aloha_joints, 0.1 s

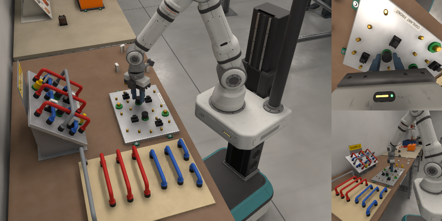R joints 37 17 127 0 36 128, 379 -240 38, 0 0 -100, -26 97 0, 35. Torso joints 453. Base. Camera 1025 784 978, -47 -60 -64, -79 62 0
[0.644, 0.294, 2.220, 0.000, 0.630, 2.235, 0.32, 0.453, 0.000, 0.000, 0.000]

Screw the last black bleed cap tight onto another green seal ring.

[0.643, 0.294, 2.221, -0.003, 0.629, 1.757, 0.32, 0.453, 0.000, 0.000, 0.000]
